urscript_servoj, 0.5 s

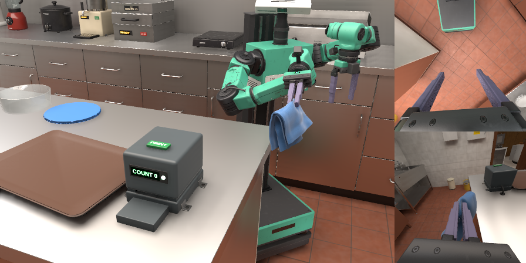R joints 61 41 -47 105 -2 -100 -103, 599 -334 142, 71 -63 -30, -70 -69 -20, 8. L joints 116 17 -87 88 115 -100 74, 451 -3 63, 0 0 -100, 0 100 0, 80. Torso joints 600. Camera 1378 -964 486, -84 36 -41, 39 92 0
servoj([1.0716, 0.7169, -0.8199, 1.8291, -0.0358, -1.7534, -1.7891]) # right
rq_move(230) # right
servoj([2.0205, 0.2884, -1.5266, 1.5346, 1.9997, -1.7505, 1.2963]) # left
rq_move(0) # left
set_torso([0.600])

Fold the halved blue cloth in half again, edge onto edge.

servoj([0.9337, 0.7598, -0.8456, 1.8572, -0.0965, -1.6847, -1.6834]) # right
rq_move(250) # right
